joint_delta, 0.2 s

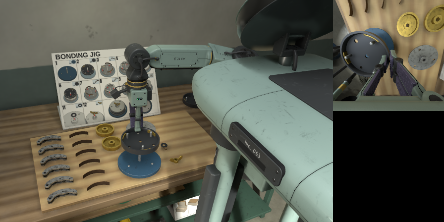R joints 38 111 -74 121 -59 93 3, 546 173 131, -9 -1 -100, 99 -13 -9, 6. Torso joints 610. Base. Camera -271 462 726, 77 -37 -52, -39 -92 8

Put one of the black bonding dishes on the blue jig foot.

R502492497497502500492494 B500500500
